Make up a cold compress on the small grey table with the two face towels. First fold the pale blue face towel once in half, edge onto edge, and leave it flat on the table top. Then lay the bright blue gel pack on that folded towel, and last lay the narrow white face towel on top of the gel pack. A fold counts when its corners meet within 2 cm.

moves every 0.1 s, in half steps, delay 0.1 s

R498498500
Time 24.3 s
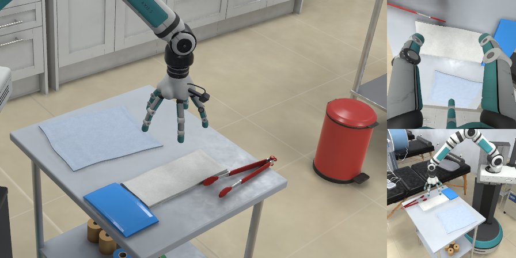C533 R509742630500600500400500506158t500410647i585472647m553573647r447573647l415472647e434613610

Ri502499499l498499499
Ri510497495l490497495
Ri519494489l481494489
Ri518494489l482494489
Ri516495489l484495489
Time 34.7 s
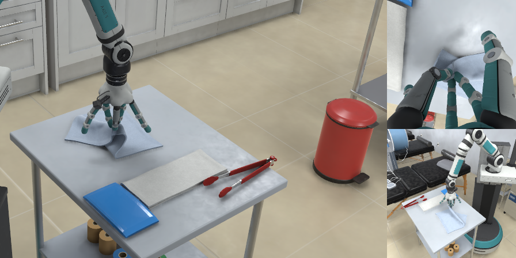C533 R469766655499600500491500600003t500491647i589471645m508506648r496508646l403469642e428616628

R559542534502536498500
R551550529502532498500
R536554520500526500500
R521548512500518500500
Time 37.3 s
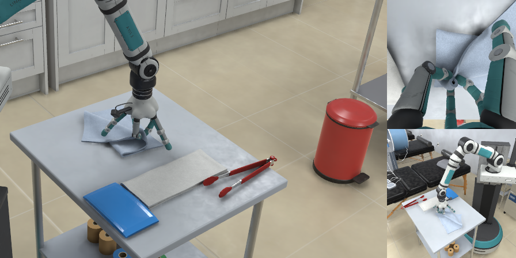C533 R485779664500600500521500598012t500488639i602467638m510511641r490510640l400467640e437631634

R505430507t500496504i494502504m499502503r500503503
R496416504500502500500t500499503i493502504m499500502r501501502
R476422500500518500500t500500502i493502504m499500502r501501502l499500499
R450448497500544500500t500499502i498501501l496499497
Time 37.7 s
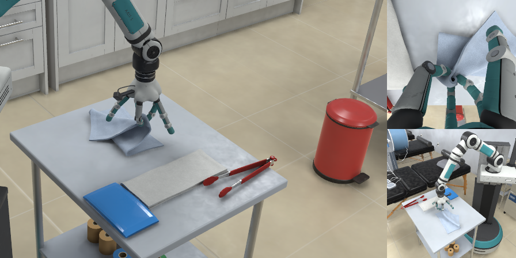C533 R484763665500600500527500596018t500483644i595469642m511514644r489513644l401468641e431620631

R436474496500562500500t500498501i504499498m500501501r500501501l494498495
R434490498500568500500t500498501i508498495r500501501l492497494
R438496498500570500500i509497494l492497493
R442500496500570502500t500499501i508497495m500501501r500501501l492497493
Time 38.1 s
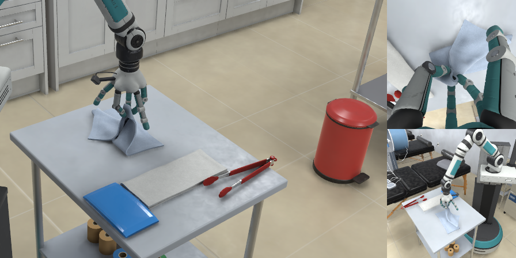C533 R471760665501600500569500573020t500481645i600468639m511514645r489515646l397466638e424614631

R444502497502570502500t500499501i507498495l494498495
R444506497502570500500i505498496m500501501l494498495
R444512497500570500500i504499496l494498495
R446520497500570502500i505498495l495499496
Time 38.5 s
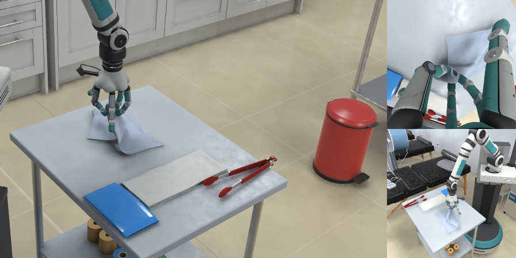C533 R459761665501600500596499529022t500480646i605466636m511515647r489516646l392465634e419611632

R448530497500568502500l497499497
R452542497500568500500
R460548498502558500500i506498495
R470552497502540500500l498499498
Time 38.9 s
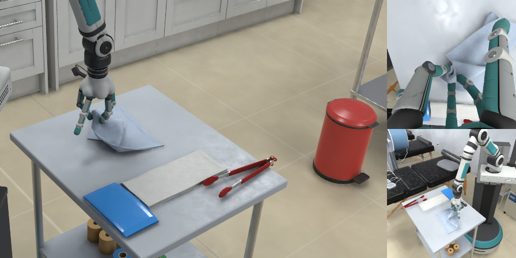C533 R449770665500600500598500481022t500480646i606465635m511515647r489516646l392465633e419614637

R480546498500520500500
R486536501
R492522499l497499497
R496510498
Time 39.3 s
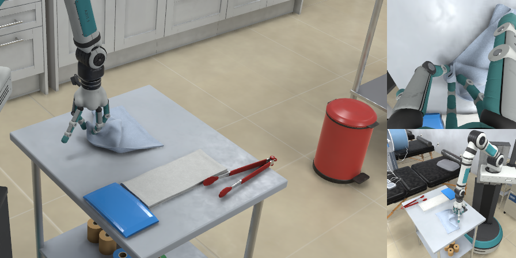C533 R446778666500600500596500472022t500480646i611464631m511515647r489516646l391464633e422620641

hold
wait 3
R498496498
hold
R498498498500502500500
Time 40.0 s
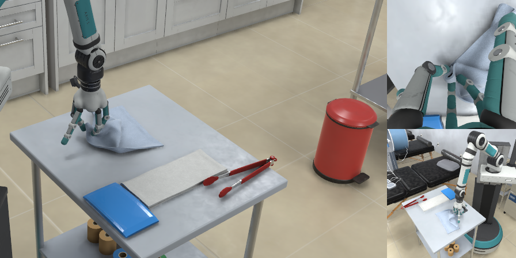C533 R446779665500600500596500472022t500480646i611464631m511515647r489516646l392464633e422620641

R498498498
hold
hold
Rt500506497m497495497r503495497
Rt500515492i498501502m492489493r508488493l499500499
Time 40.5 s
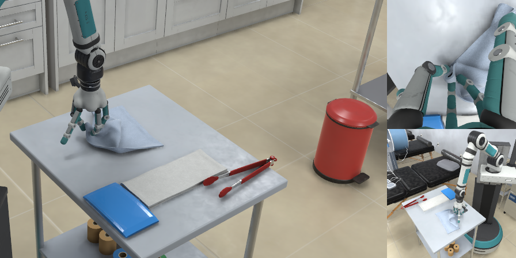C533 R446778665500600500596500471022t500480646i611464631m511515647r489516646l392464633e422620641

Rt500524485i495502504m487482487r513482487l502501502
Rt500521486i492503506m487484487r513483487l504502504
Ri493502505l505502504
Ri494502505m487487489l505502504
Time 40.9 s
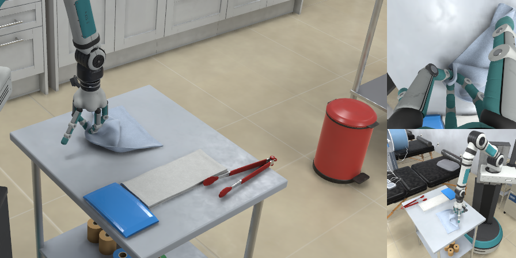C533 R446778665500600500596500471005t500492641i605466636m509508643r491508643l395466636e422620641

Ri494502504l504501503
Ri494502504l503501502
Ri495502503
Ri494502503r513487489
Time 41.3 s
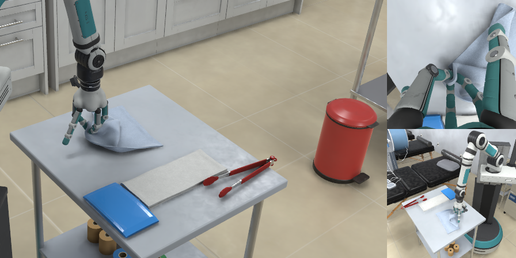C533 R446778665500600500596500471005t500492641i598468641m509508643r491508643l400468640e422620641

Ri494502503l502501501
Ri494502503l503501502
Ri495502503m487487488l504501502
R502494496502496500500l504501502
R507488495502490500500
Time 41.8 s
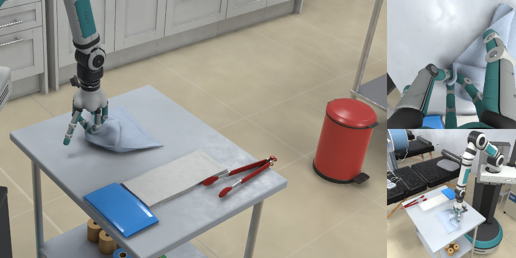C533 R446778665500600500596500472005t500492641i591471644m509507643r491508643l404469642e422619641

R511480493500482498500l503501502
R513476493500474500500r513487488l503501502
R517472494500470500500
R521472494500466500500l501500500
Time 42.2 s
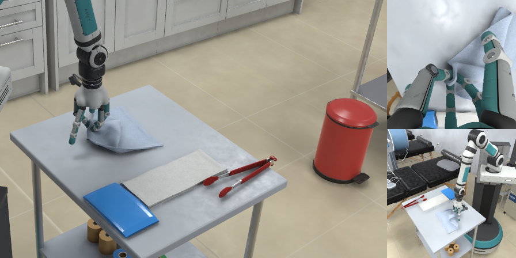C533 R448774664500600501599500487005t500492641i589471645m509508643r491507643l407470644e421616638

R521474494500464500500
R525478494500464500500
R525482494500462500500l501501500
R526484496500462500500l503501501
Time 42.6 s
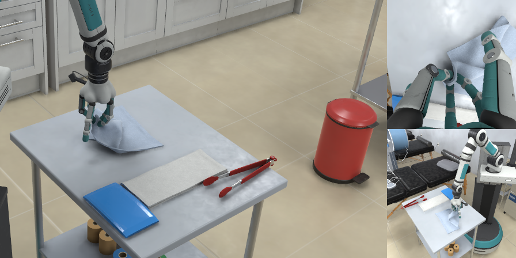C533 R454769663500600501599500513005t500492641i589471645m509508643r491507643l408470644e421614635

R526488498500464498500
R528490499500464498500
R528494499500462500500
R528496499500462500500
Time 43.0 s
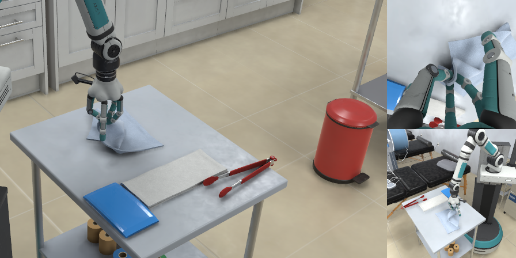C533 R460767663500600501592500540005t500492641i589471645m508508643r490506643l411471645e423614633

R528498499500464500500
R528500501500464500500
R528502501500464498500
R528504501500464498500
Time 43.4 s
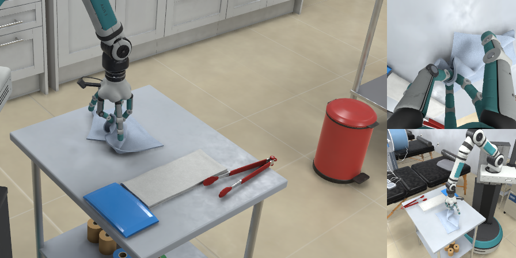C533 R466767663500600501577500564005t500492641i589471645m508508643r490506643l411471645e426616632

R528506501500462500500
R528508501500462500500
R528510501500464498500
R528514499500464498500
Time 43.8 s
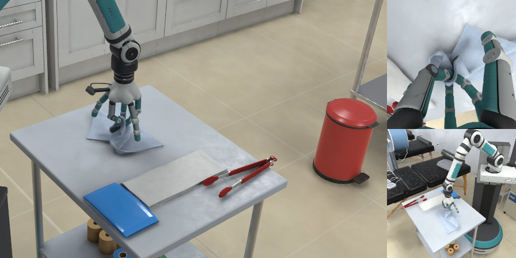C533 R472769663500600501556500583005t500492641i589471645m507509643r489505643l411471645e429620633

R528518499500464498500
R526522498500464500500t500515489
R528526501500468500500
R528534499500478500500
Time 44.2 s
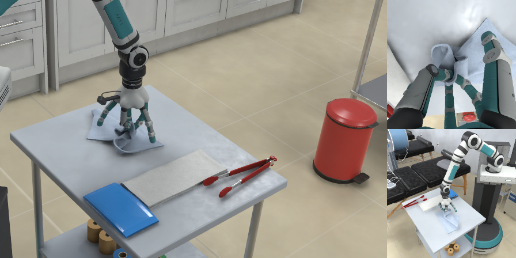C533 R479774663500600501532499595005t500492641i589471645m507509643r489505643l411471645e434626633

R524534498500488498500
R518530498
R512520499500500500500
R504508498
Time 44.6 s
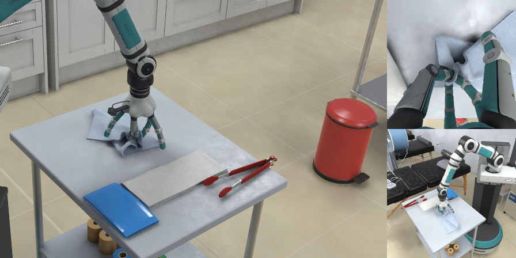C533 R484781663500600500525500597005t500492641i589471645m506509643r489505643l411471645e438632634

hold
hold
hold
hold
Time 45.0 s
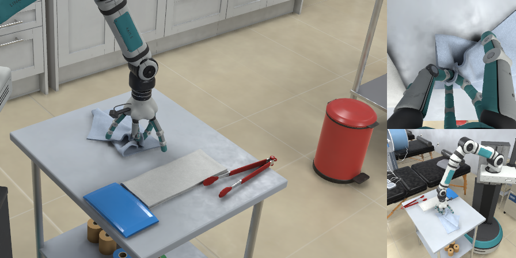C533 R484782663500600500525500597005t500492641i589471645m506509643r489505643l411471645e438633634

R487482491
R472464481500498500500
R460448472500488498500
R451442465500476500500
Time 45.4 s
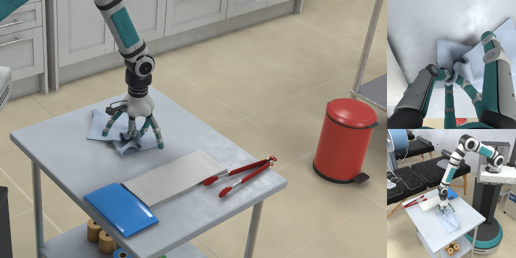C533 R479775660501600500521500598005t500492641i589471645m506509643r489505643l411471645e434625632

R443442460500468500500
R436448456498464500500
R432460453498462500500
R428472453500460502500
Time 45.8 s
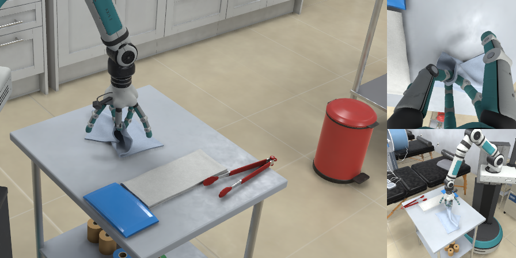C533 R466765651501600500496500600005t500492641i589471645m506510643r488505643l411471645e425612626

R426488451500460502500
R426502453500462500500
R430514457498468500500
R439520464498472502500
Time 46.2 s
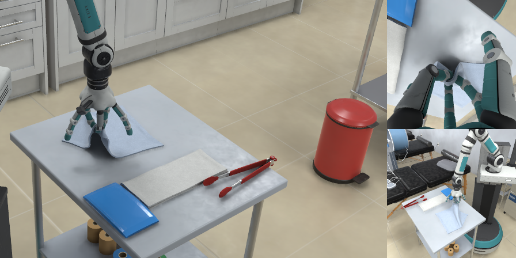C533 R451765642501600500469500595005t500493641i589471645m505510643r488504643l411471645e420607623

R454520474500480502500
R469516483500488502500
R488512497500498500500
R505508511500506500500
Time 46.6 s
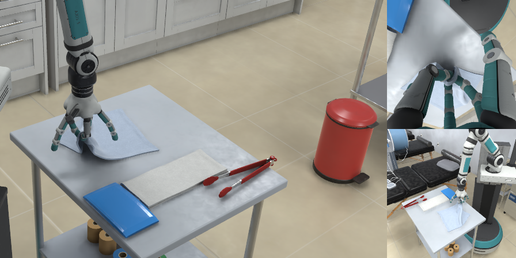C533 R444768639500600500460500591005t500493641i589471645m505510643r488504643l411471645e421608624

R528492523500514500500
R547478531500522500500
R563474538500526500500
R570480543500530500500
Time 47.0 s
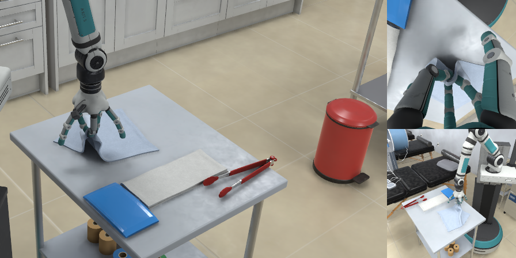C533 R453765645500600500473500596005t500493641i589471645m505510643r488504643l411471645e421608624

R574488545500534500500
R574498545500534500500
R572510545500534498500
R570520545500534498500
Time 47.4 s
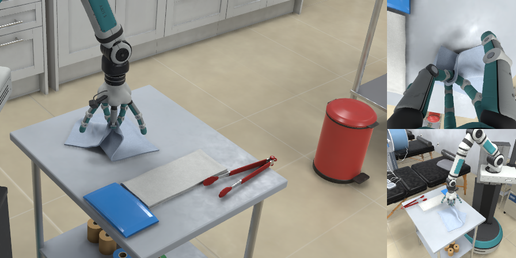C533 R469765654500600499498501600005t500492641i589471645m506509643r488504643l411471645e426614627

R564534540502532498500m490485488
R559546536502530498500
R544552526500524500500
R529550517500518500500
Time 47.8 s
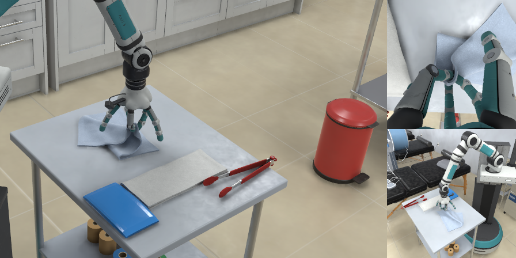C533 R482775662500600499520501598005t500492641i589471645m506509643r489505643l411471645e435626633

R513542509502510498500
R504530502
R500514500
R498502498
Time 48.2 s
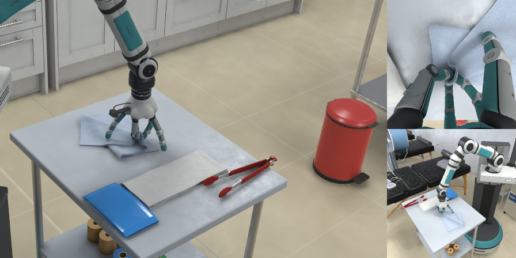C533 R484782664500600500524500597005t500492641i589471645m507509643r489505643l411471645e438633634

hold
hold
R489486489
R480474480
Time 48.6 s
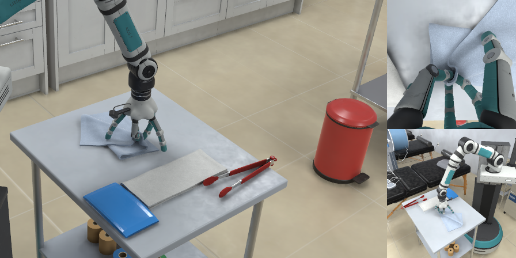C533 R483781663500600500524500597005t500492641i589471645m507509643r489505643l411471645e438631634

R471464471500494500500
R461458464500486500500
R454454459498480500500
R446452457498476500500
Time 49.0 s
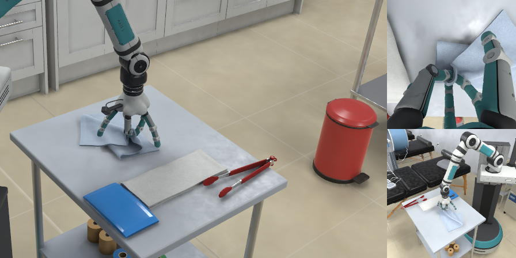C533 R476773656501600500516500599005t500492641i589471645m506509643r489505643l411471645e432621630

R440456456500474502500
R436462458500472502500
R434470458500472500500
R432480459500474500500
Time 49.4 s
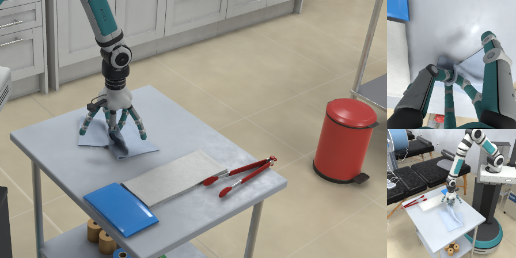C533 R462765647501600500495500600005t500492641i589471645m506509643r488505643l411471645e424610624

R437492462500478500500
R447500469498482502500
R460502476498488502500
R473502483500492502500
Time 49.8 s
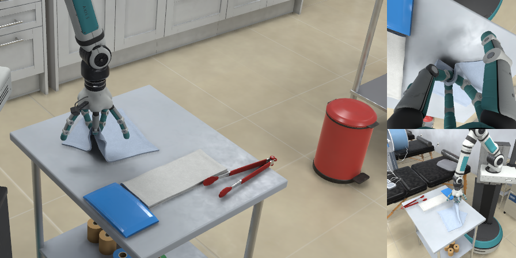C533 R451764641500600500482500598005t500493641i589471645m506510643r488504643l411471645e420606622

R487500491
R496500498
hold
hold
